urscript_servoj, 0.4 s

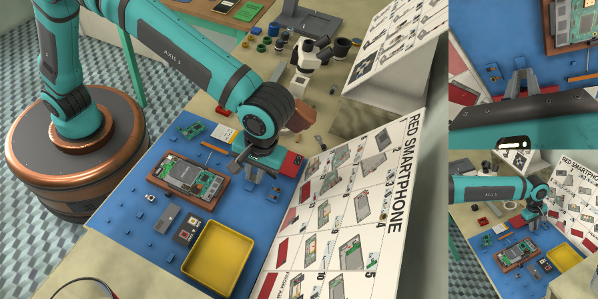R joints 4 23 83 0 73 -97, 877 -51 24, 0 0 -100, -100 -6 0, 15. Camera 1005 -427 639, -30 53 -80, 86 52 2
servoj([0.0614, 0.4045, 1.4562, -0.0024, 1.2770, -1.6936])
rq_move(220)

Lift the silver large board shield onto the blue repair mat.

servoj([0.0613, 0.4056, 1.4628, -0.0012, 1.2676, -1.6945])
rq_move(231)
